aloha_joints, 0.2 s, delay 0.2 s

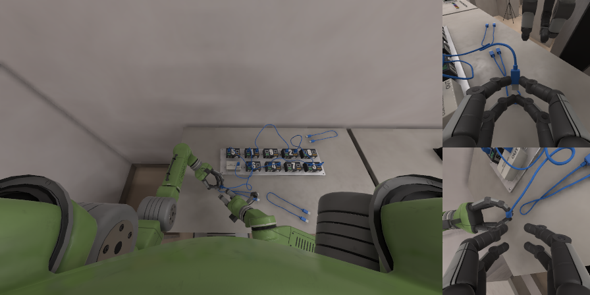R joints -67 -67 28 126 -5 -61 -135, 231 -28 130, 49 42 -77, -51 -58 -64, 26, tips 18 -21 147, 18 21 147, -18 21 147, -18 -21 146. L joints -3 -26 68 30 92 -130 9, 309 15 68, -47 -66 -59, -79 61 -6, 8, tips 19 10 146, 18 -14 146, -18 -5 147, -18 4 147. Torso joints 810. Base. Head 0 60. Camera 98 -2 839, 50 0 -87, 0 -100 0
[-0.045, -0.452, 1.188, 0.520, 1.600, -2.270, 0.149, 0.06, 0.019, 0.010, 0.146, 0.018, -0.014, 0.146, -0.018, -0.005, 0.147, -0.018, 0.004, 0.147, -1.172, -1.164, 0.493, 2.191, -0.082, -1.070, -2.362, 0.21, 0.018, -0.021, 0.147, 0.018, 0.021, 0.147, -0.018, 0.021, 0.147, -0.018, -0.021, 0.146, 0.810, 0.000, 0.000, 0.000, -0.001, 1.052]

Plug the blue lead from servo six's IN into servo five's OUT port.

[0.007, -0.249, 1.000, 0.325, 1.891, -2.443, -0.112, 0.00, 0.019, -0.020, 0.127, 0.018, 0.028, 0.117, -0.018, 0.037, 0.112, -0.018, -0.039, 0.111, -0.957, -1.011, 0.753, 2.012, 0.455, -1.618, -2.635, 0.21, 0.018, -0.021, 0.146, 0.018, 0.021, 0.147, -0.018, 0.021, 0.146, -0.018, -0.020, 0.146, 0.810, 0.000, 0.000, 0.000, -0.003, 1.053]
